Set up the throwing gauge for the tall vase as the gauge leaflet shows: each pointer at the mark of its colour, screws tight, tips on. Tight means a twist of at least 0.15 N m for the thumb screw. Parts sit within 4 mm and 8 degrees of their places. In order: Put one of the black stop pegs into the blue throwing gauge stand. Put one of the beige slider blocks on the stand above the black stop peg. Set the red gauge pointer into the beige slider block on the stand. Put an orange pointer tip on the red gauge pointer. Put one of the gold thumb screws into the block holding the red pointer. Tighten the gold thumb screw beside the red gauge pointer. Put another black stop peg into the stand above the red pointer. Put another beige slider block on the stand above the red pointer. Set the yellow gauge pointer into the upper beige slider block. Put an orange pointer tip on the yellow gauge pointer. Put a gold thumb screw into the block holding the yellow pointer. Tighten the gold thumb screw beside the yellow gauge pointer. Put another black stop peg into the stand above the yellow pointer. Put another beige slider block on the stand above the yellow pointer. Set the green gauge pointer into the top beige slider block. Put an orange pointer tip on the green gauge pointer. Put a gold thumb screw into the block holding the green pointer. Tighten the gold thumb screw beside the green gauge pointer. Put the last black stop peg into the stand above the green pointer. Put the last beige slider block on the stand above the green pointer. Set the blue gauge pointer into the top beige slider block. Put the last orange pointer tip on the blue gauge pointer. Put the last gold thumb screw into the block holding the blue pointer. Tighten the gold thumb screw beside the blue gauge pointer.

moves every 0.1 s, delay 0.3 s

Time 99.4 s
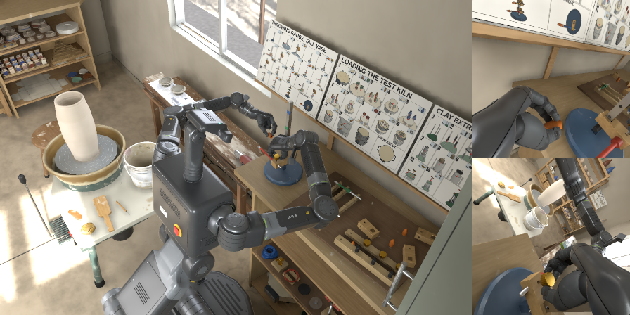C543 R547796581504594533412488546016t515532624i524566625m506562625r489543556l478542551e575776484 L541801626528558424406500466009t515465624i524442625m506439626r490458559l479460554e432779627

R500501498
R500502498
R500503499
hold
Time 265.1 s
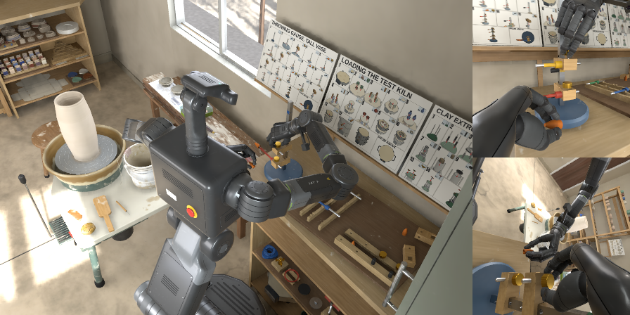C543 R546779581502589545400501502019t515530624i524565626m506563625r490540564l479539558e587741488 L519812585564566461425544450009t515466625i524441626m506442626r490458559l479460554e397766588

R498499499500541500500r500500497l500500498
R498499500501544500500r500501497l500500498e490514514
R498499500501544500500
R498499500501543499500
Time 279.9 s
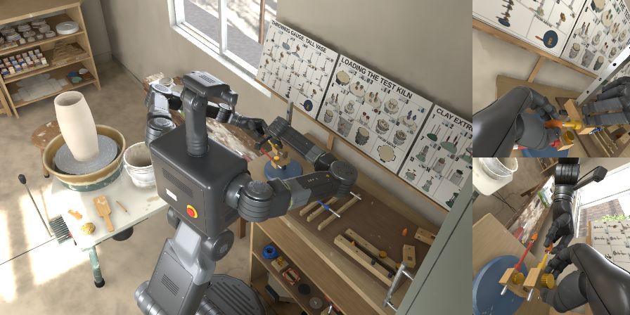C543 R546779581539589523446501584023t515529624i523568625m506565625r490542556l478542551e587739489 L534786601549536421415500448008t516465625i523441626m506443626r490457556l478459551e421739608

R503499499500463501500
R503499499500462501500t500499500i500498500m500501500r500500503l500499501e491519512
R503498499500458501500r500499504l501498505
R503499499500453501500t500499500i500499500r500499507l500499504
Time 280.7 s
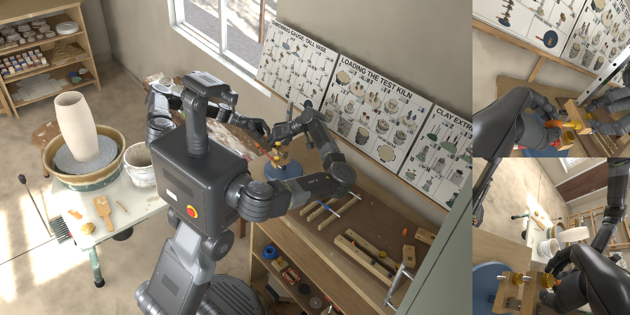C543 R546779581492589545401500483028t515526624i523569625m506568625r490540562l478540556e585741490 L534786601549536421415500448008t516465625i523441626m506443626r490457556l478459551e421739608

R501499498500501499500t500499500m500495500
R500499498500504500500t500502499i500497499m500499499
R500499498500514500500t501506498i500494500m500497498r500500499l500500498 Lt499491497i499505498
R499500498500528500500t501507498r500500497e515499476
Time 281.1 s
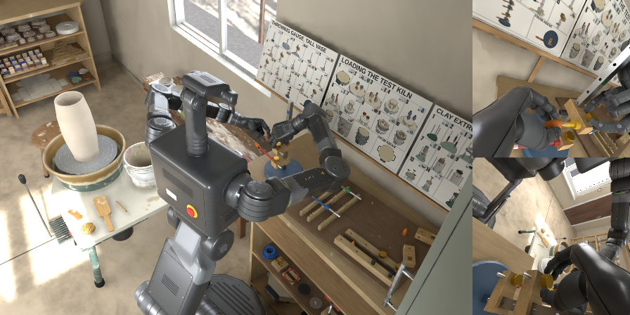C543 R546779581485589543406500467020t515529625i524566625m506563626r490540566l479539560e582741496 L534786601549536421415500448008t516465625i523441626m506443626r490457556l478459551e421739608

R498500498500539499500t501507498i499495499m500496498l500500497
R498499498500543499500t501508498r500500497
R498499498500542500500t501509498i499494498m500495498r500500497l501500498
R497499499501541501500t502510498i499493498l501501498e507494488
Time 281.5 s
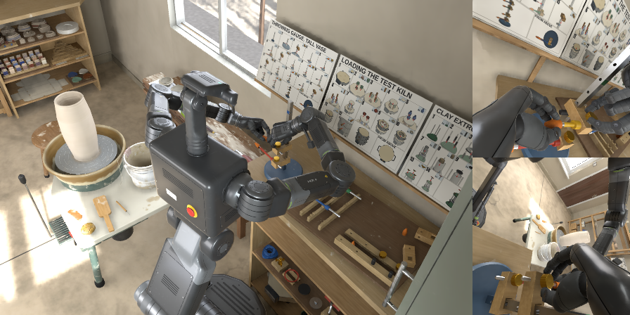C543 R546779581497589545400500493019t515530624i524564626m506562625r491540564l479539558e585741491 L534786601549536421415500448008t515465625i523441625m506443626r490457556l478459551e421739608

R497500499501540500500r500500497l501501498e499511497
R498500499501541500500l500500498e494518505
R498499500501543500500r499500497l500500498
R498499501501544500500
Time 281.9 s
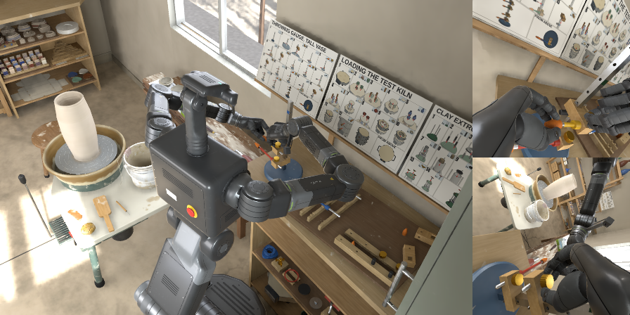C543 R546779581523589538413501550018t514530624i524564625m507562625r491540561l479540555e590738483 L534787601549536421415500448008t515465625i523441625m506443626r490457556l478459551e421739608

R498499501501544499500r500501498l500501498
R498499501500544499500
R499499501500538499500e478498533
R499499500500525499500r499501499l500501499
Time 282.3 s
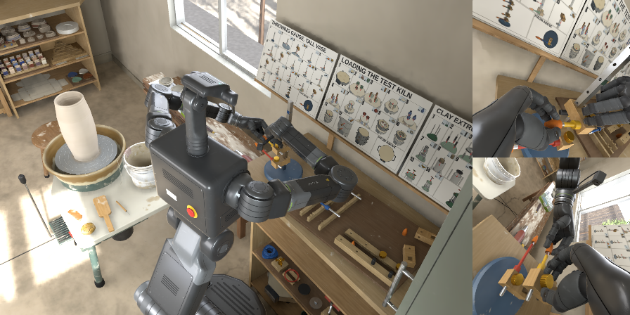C543 R546779581540589519456500590018t515530624i524564625m507562625r490540558l479540553e586743487 L534786601549536421415500448008t515465625i523441625m506443626r490457556l478459551e421739608

R500498499501512499500t501507498i499496499m500497499r500501500
R500499498500501500500t500501500i500499500m500499500r500500501l500499500
R500499497500488500500t500499500i500501500m500501500r500499501l500499501
R501499496500470500500t500499500i500502500m500502500
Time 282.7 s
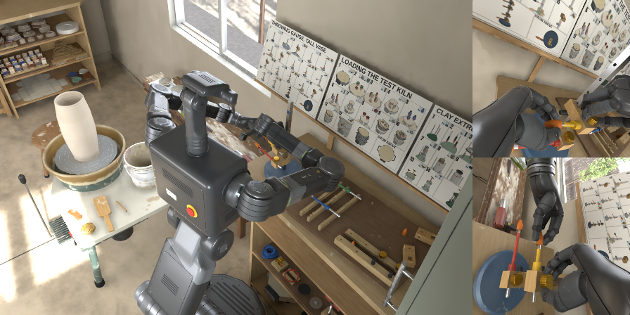C543 R546779581545589500499500600018t515530624i524564625m507562625r490541556l478542551e579744499 L534786601549536421415500448008t515465625i523441625m506443626r490457556l478459551e421739608

R501499495500457500500t500498500i500502500m500503500
R502499494500450500500t500498500i500503500m500503500e524489464
R502499495500450500500t500497500i500503500m500503500e520480471
R503498497501456501500e513482481 Lt501490497
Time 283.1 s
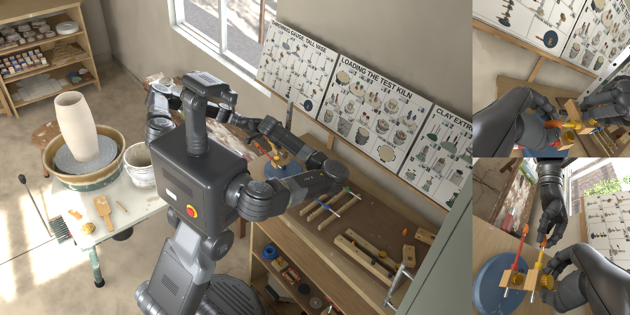C543 R546779581544589511473501596022t515528624i524566625m507564625r490541557l478541552e582744495 L534786601549536421415500448008t515465625i523442625m506443626r490457556l478459551e421739608

R503498499501460502500
R503498499500461501500
R504498498500461501500e494513508
R503498498500460501500i500499500m500501500r500500502l501499502e489518515
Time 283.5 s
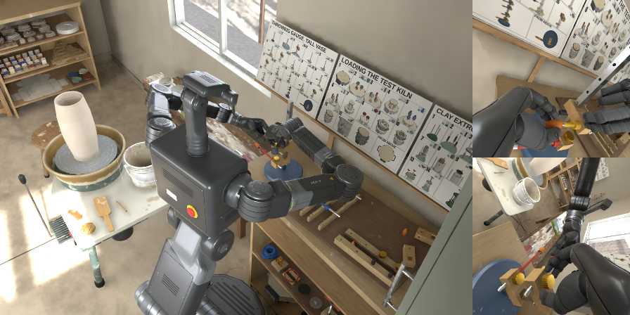C543 R546779581528589536420501560029t514525624i524570626m507567625r490541557l478541552e589738483 L534786601549536421415500448008t515465625i523441625m506443626r490457556l478459551e421739608

R503499499500456501500r500500504l501498503
R502499500501454501500t501504500i500497500m500497500r500500508l501499507
R501499500501466501500t501506500i500494500m500495500
R500499499500481500500i500494500m500495500
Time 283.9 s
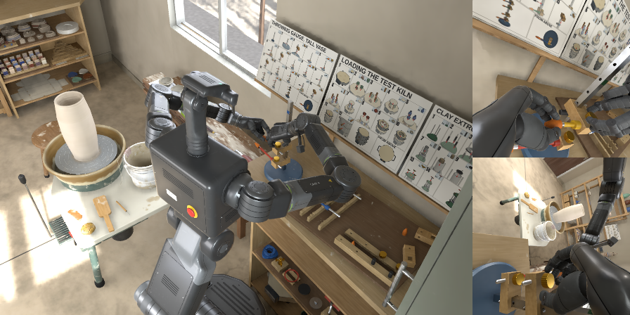C543 R547779581504589545400500508029t514525624i524569626m507568625r490540559l478540553e588741485 L534786601549536421415500448008t515465624i523441625m506443626r490457556l478459551e421739608

Rt500505500i500499500m500495500l500500501
Rt500499500m500494500
R501499498500502499500t500503499i499496499m500498499
R500499499500507499500t501507498i499493499m499497498r500500499l500500499
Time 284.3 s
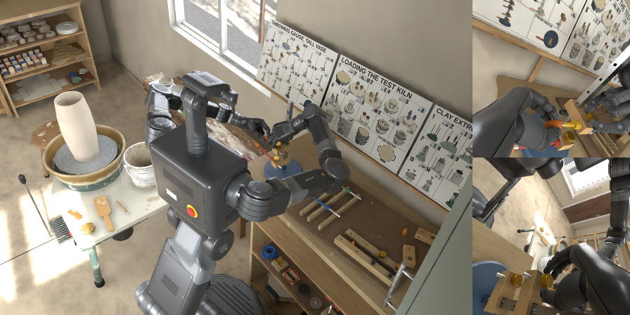C543 R546779581484589543405499468020t515529625i524565626m507563626r490540566l479539559e582742496 L534787601549536420415500448008t515465624i523441625m506443626r490457556l478459551e421739608

R500500498500521499500t501511497m499496497r500500497l501500497e512500482
R499500498500535500500t501511497i499493498
R498499497500542500500t501511497m500495498r500500497l501500497
R498499498500543500500i499492497r500500497
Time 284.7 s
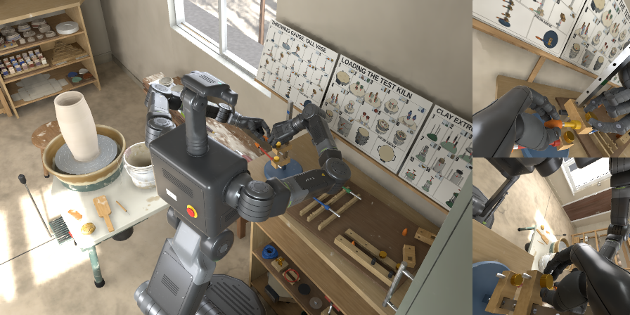C543 R546778581487589543404500471019t515529625i524564626m507562626r490540566l479539559e582742495 L534786601549536421415500448008t515465624i523441625m506443626r490457556l478459551e421739608

R497499499501542500500t502511497i499492498l500500498
R497499499501540500500r500500497l500500498
R498499499501539500500l500500498e500496501
R498499499501539500500r500501497l500501498
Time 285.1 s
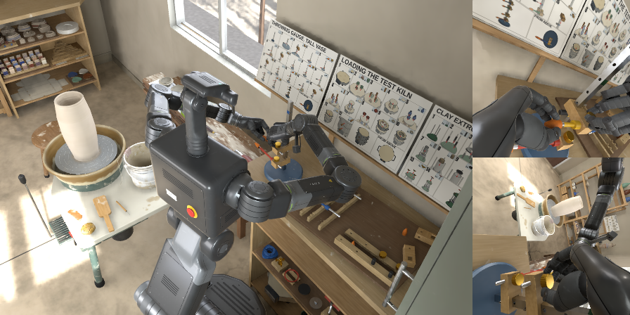C543 R546779581515590542405501531018t514530624i524564625m506562625r490540561l479539556e588741485 L534786601549536421415500448008t515465624i523441625m506443626r490457556l478459551e421739608

R498499500501540500500
R498499501501542500500
R498499501500543499500t503512497r499501498l500501499
R499499501500543499500
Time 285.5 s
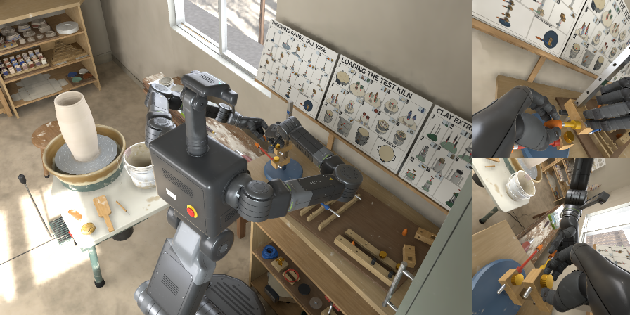C543 R546779581534589529435500576018t514530624i524564626m506562625r490541558l479540553e589739484 L534786601549536421415500448008t515465624i523441625m506443626r490457556l478459551e421739608

R499499501500535499500
R499499499500522499500i498493498r500502499l500501499
R500499498500510499500
hold
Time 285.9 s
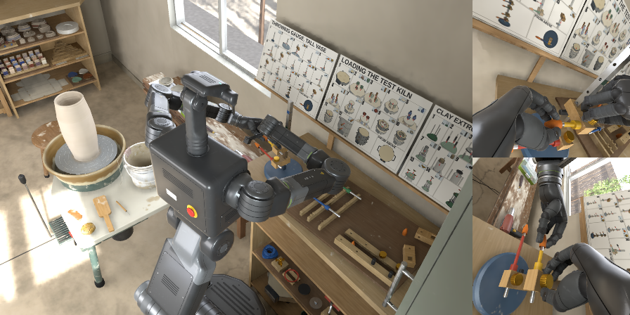C543 R546779581544589505488500599018t515530624i524564626m506561625r490542556l478541552e582742495 L534786601549536421415500448008t515465624i523441625m506443626r490457556l478459551e421739608

hold
hold
Rt502511497
R499499498500497500500t501505499i499496499m500498499
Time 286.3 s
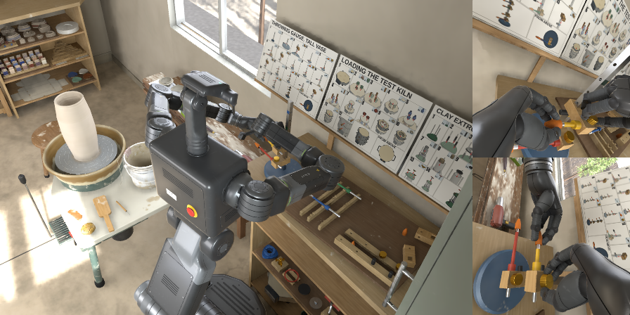C543 R546779581545589499502500600018t515530624i524564626m506561625r490543556l478542551e578743500 L534786601549536421415500448008t515465624i523441625m506443626r490457556l478459551e421739608

R500499498500492500500t500499500i500501500m500501500
R500499496500476500500
R501499495500460500500t500499500i500502500m500502500e524493467
R502499495500452501500t500498500i500502500m500502500
R503499495500451501500t500497500i500503500m500503500e521484468
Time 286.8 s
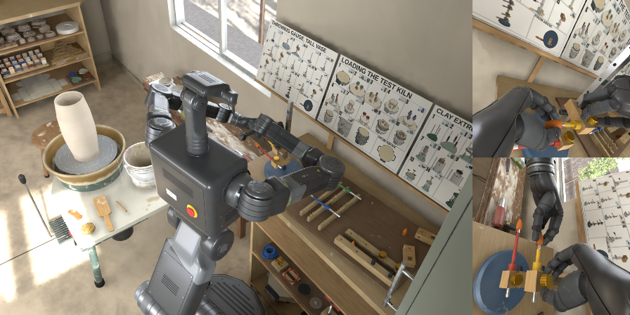C543 R546779581545589501497500600019t515529625i524565626m506562625r490543556l478542551e579743499 L534786601549536421415500448008t515465624i523441625m506443626r490457556l478459551e421739608

R503499496500454501500t500496500i500503500m500505500r500499502l500499501e515482477
R503498498501459501500t500498500i500501500r500498506l501498505e508490487
R503498499501462501500r500498504l500498504
R504498499500462501500i500498499r500498506l501499506
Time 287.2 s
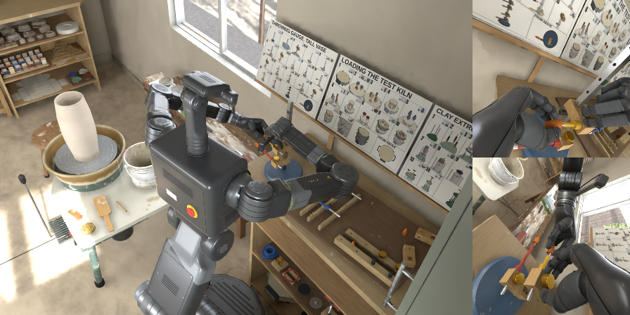C543 R546779581537589526439501579025t515527625i524568626m506566626r490543556l478542551e588739486 L534786601549536421415500448008t515465624i523441625m506443626r490457556l478459551e421739608

R504498499500460501500r500499505e491517512
R503499499500457501500m500499500l501499504
R502499499500453501500t500501500r500500502
R502498499501460500500t500506500i500496500m500495500l500500501
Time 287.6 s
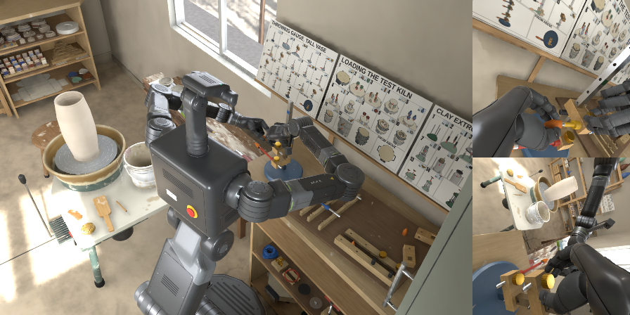C543 R546779581517589542406501535030t515525625i524569626m506569625r490541561l478540556e590737483 L534786601549536421415500448008t515465624i523441625m506443626r490457556l478459551e421739608

R500498499501476500500m500495500r500500501
R500499499500489500500t500505500i500496500m500495500
Rt500500499i500501500m500495500
R501499498500501499500m500494500
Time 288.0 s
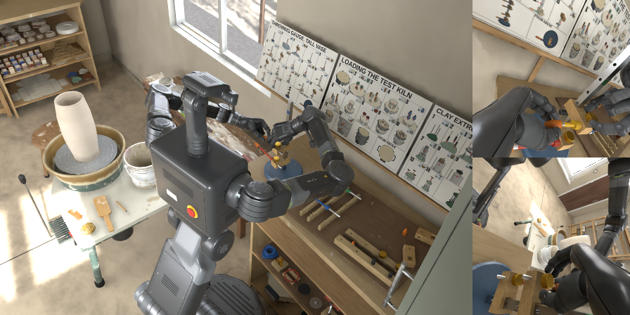C543 R546779581489589544403500476026t515527625i524567625m506568626r490540565l479539560e583742494 L534786601549536421415500448008t515465624i523441625m506443626r490457556l478459551e421739608

R500499498500505499500t500504499i500498500m500499499
R500499498500516499500t501509498i499495499m500498498r500500498l500500498
R499499498500530500500i499496499r500500497l501500497e516499474
R498499497500539500500t501506499r500500497
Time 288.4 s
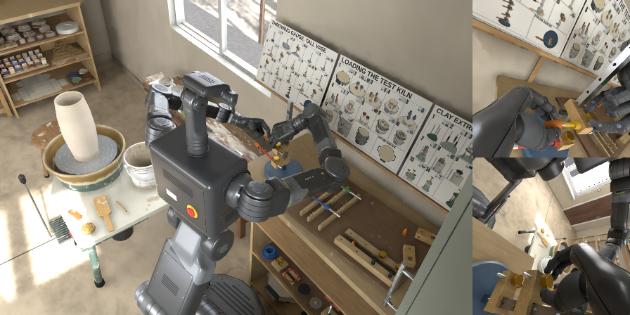C543 R546779581484589543406499467021t515529624i524566625m506563626r490540566l479539560e582742496 L534786601549536421415500448008t515465624i523441625m506443626r490457556l478459551e421739608

R497499497500542500500t501506499m500496499r500500497l501500497 Lt502490497m500505497
R497499498501542500500t501507498i500495499m500495498r500500497
R497499499501540500500t502509498r500500497l500500498e506497488
R497499499501540500500t502511498i499494499m500494498r500500497l500500498e498513498
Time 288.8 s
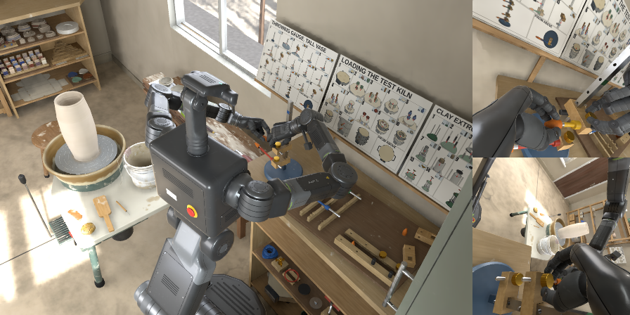C543 R546779581498589545400500496019t515531624i524566625m506563625r490540564l479539558e587741487 L534786601549536421415500448008t515465624i523441625m506443626r490457556l478459551e421739608

R497499500500541500500l500501498e493519506
R497499500501543500500t502511497r500501498l500501498
R498499501501544500500r500501498l500501498
R498499502501544500500
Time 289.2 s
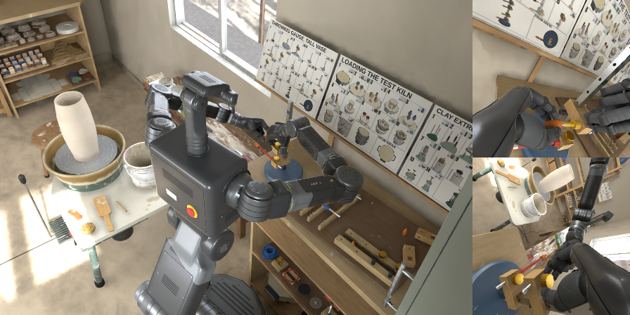C543 R546779581524589538414501551018t514531624i524565625m506563625r490540560l479539555e589741483 L534786601549536421415500448008t516465625i523441625m506443625r490457556l478459551e421739608

R498499502500544499500
R499499501500537499500t503511497r499501499l500501499e479496533
R500499500501524499500
R500499499t501506498i500497499m500497499r500501500
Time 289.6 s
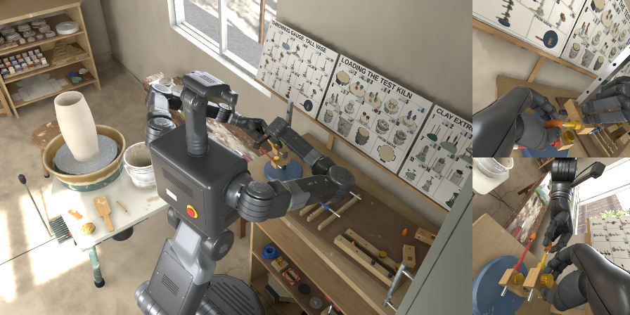C543 R546779581540589519457500590018t515531624i524565625m507563625r490541558l479540552e584746491 L534786601549536420415500448008t516465624i523441625m506443625r490457556l478459551e421739608

R500499498500500499500t500501500i500499500m500499500r501499501l500499501
R500499497499487500500t500499500i500501500m500501500
R501499496499469500500t500499500i500502500m500502500
R501499495500455500500t500498500i500503500m500503500
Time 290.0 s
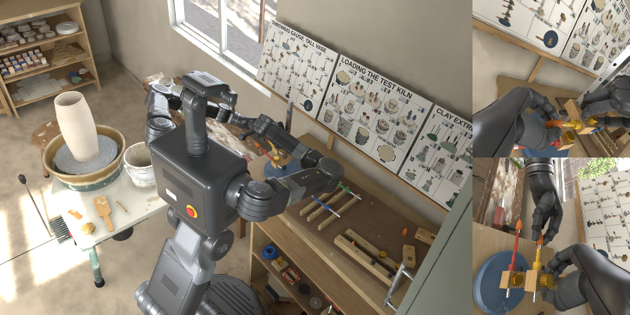C543 R546779581545589500500500600018t515530624i524565625m507562625r490542556l478542551e578745499 L534786601549536420415500448008t516465624i523441625m506443625r490457556l478459551e421739608

R502499495501450500500t500498500i500503500m500503500e524488464
R503499495500451501500t500496500i500503500m500504500e520480471 Lt500491497m500505498
R504498497500456501500t500497500i500501500
R503498499501460501500
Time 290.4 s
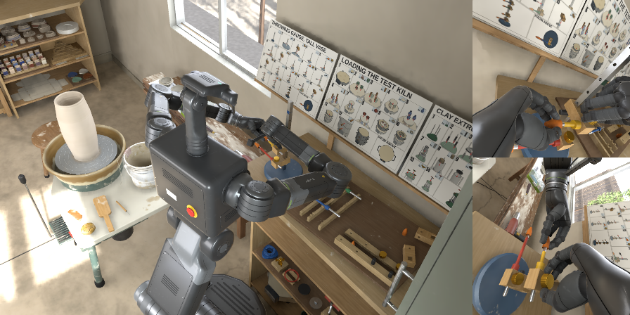C543 R546779581544589512471501596022t515528625i524567625m507564626r491540557l478540552e584744491 L534786601549536420415500448008t516465624i523441625m506443625r490457556l478459551e421739608

R503498499501461501500i500498500
R503498499500461501500
R503498498500460501500r500500501l501500501e488516518
R503499499500455501500r500499503
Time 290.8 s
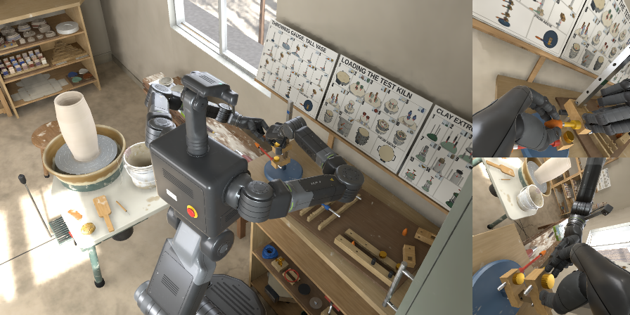C543 R546779581525589538415501553030t515525625i524571626m507568626r491540557l478540552e590738483 L534786601549536421415500448008t516465624i523441625m506443626r490457556l478459551e421739608

R503499499500455501500t500504500i500495500m500496500r499500508l501499507
R501498500500468501500t500506500i500494500m500494500
R500499499500484500500t500506500i500494500m500494500l500499505
R500499498500494499500t500505499i500499499m500494499
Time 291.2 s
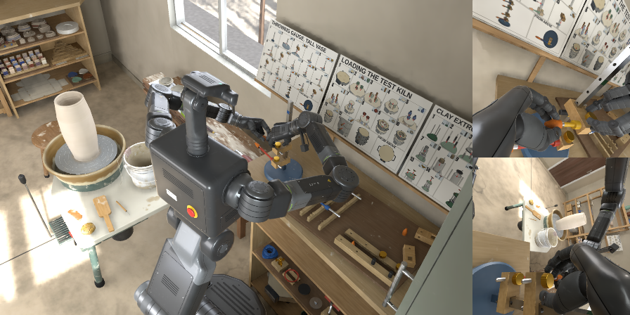C543 R547779581499589545400500498029t515525625i524569626m507569626r491540559l479540553e586743488 L534786601549536421415500448008t516465624i523441625m506443626r490457556l478459551e421739608

Rt500500499m500494499
R501499498500502499500t501505499i499495499m500498499
R500499498500509500500t501509498i499492499m500497498r500500498l500501498
R499500498500523500500t502513497i499492499m499495498r500500497l501500497e513500480
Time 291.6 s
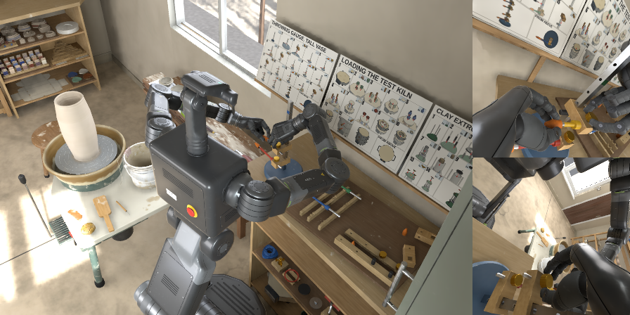C543 R546779581485589543405499468020t515529625i524565626m507563626r490540566l479539559e581743496 L534787601549536420415500448008t516465624i523441625m506443626r490457556l478459551e421739608

R499500498500535499500t502513496i499492498m499494497r500500497l501500497
R498499498500541499500r500500497l501501497
R498499498501543500500t502512497r500500497l501500498
R498499499501542501500r500500497l500500498
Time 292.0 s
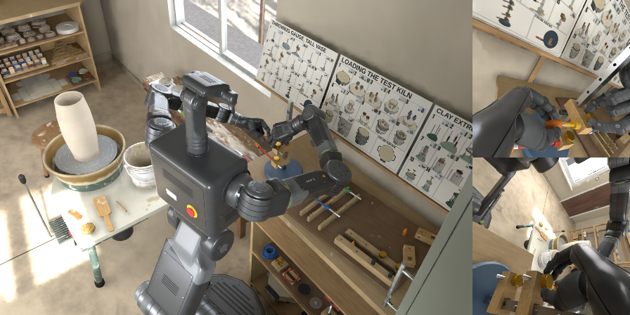C543 R546779581491589544402500482018t514530624i524564626m506562626r490540564l479539558e584743492 L534786601549536421415500448008t516465624i523441625m506443626r490457556l478459551e421739608

R498499499501540500500r500501497l500500498e504498492
R498499499500539500500e497506503
R498500500500541500500r500501497l500501498
R498499500501543499500
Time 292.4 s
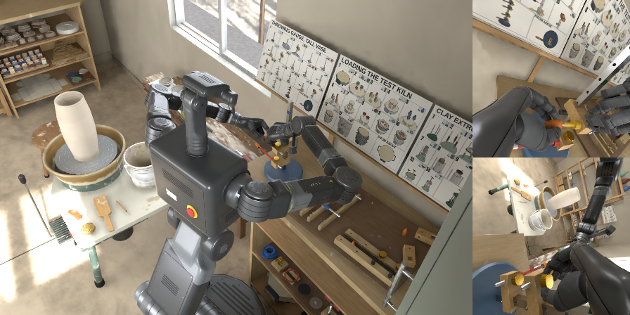C543 R546779581518589541408500539018t514530624i524564626m506562625r490540560l479540555e589740483 L534786601549536421415500448008t516465624i523441625m506443626r490457556l478459551e421739608

R498499501501543499500
R499499501501543499500r500501499l500501499
R499499501500542499500e477502535
R499499500500532499500e481496529
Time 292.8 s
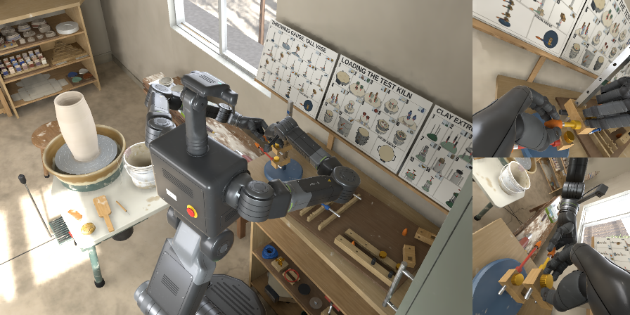C543 R546779581537589525443501582018t514530624i524564626m506562625r490541557l479541552e587743486 L534786601549536421415500448008t516465624i523441625m506443626r490457556l478459551e421739608

R500499499500519499500
R500499498500508499500
hold
hold
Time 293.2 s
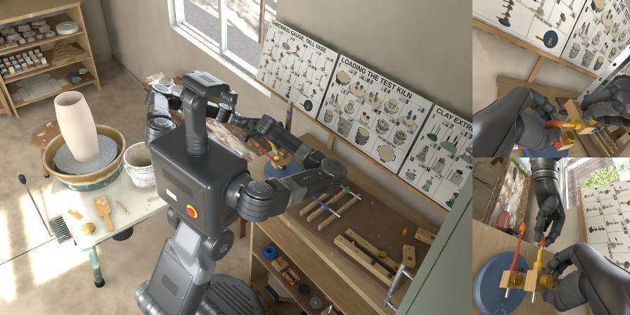C543 R546779581545589502494500600018t514530625i524564626m506562625r490542556l478542551e579744498 L534786601549536420415500448008t516465624i523441625m506443626r490457556l478459551e421739608

hold
R500499498500497500500t502511497i498493498m500496499r499501499
R500499498500491500500t501504499i499497499m500498499r500501500
R501499496500475500500t500499500i500501500m500501500r500499500
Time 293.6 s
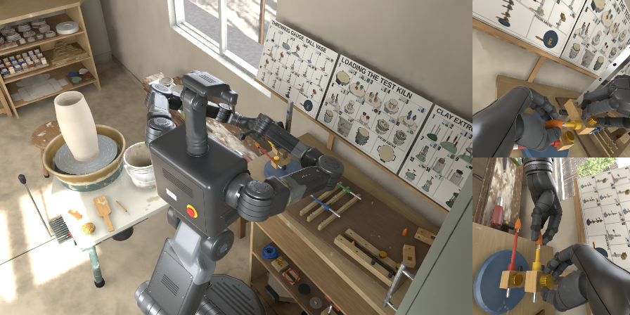C543 R546779581545589499502500600018t514530625i524564626m506562625r490542556l478542551e578744500 L534786601549536421415500448008t516465624i523441625m506443626r490457556l478459551e421739608

R501500495499459500500r500499500
R502500494500452500500t500499500i500501500m500502500e524490464
R502499495500451500500t500498500i500501500m500502500e521483469
R502498496500454501500t500495500i500504500m500504500r500500501e515482478
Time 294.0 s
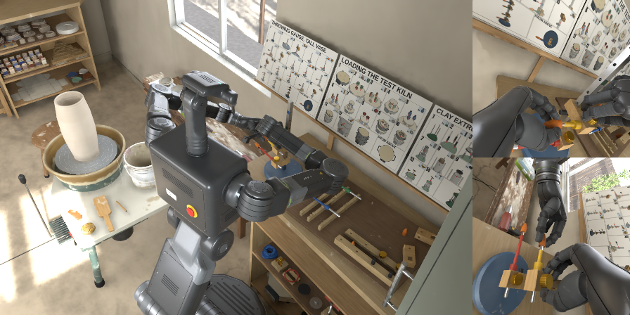C543 R546779581544589510478500598020t515529625i524565626m506563625r490542556l478542551e581743496 L534786601549536420415500448008t516465624i523441625m506443626r490457556l478459551e421739608

R502498497500459501500t500496500i500503499m500505500r500499504l500499501
R503498498500462501500l501498505
R504498499501462501500i499499499m500501500r500499506l500499504
R503499499501461501500e491517512
